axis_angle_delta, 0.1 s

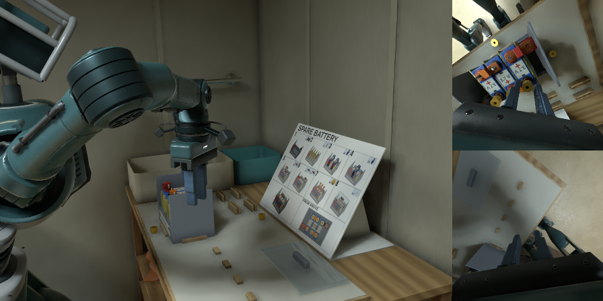R 366 -209 1000, -2 1 -100, -71 -70 1, 28. L 446 165 931, 0 0 -100, 70 72 0, 28. Base. Camera 158 -999 1289, 32 92 -23, 94 -34 -5

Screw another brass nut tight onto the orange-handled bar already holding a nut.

left position: 0.0 0.0 0.0; rotation: 0.01 -0.02 1.00 26.5
base: 0.0 0.0 0.0
